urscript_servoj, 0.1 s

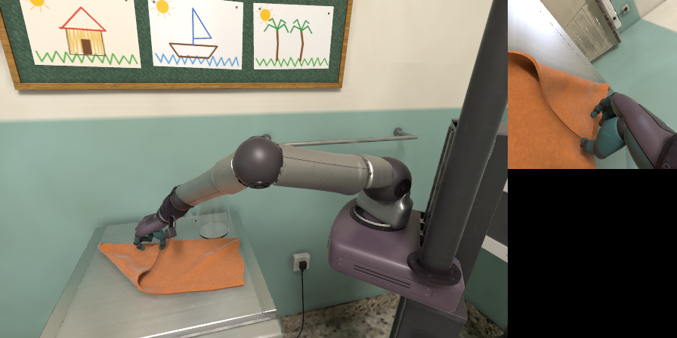R joints -51 76 -52 77 113 30 -95, 686 239 19, 21 -19 -96, 78 62 5, 27, tips 15 18 124, 15 76 125, 6 43 74, -10 40 66, -21 39 60. Torso joints 752. Camera 35 695 576, 47 -81 -36, -86 -51 1
servoj([-0.8937, 1.3268, -0.9113, 1.3505, 1.9802, 0.5209, -1.6551])
rq_move(183)
set_thumb([0.015, 0.018, 0.124])
set_index([0.015, 0.076, 0.125])
set_middle([0.006, 0.043, 0.074])
set_ring([-0.010, 0.040, 0.066])
set_little([-0.021, 0.039, 0.060])
set_torso([0.752])

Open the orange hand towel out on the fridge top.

servoj([-0.8910, 1.3290, -0.9099, 1.3464, 1.9753, 0.5202, -1.6514])
set_thumb([0.014, 0.018, 0.124])
set_index([0.016, 0.076, 0.125])
set_little([-0.021, 0.039, 0.059])
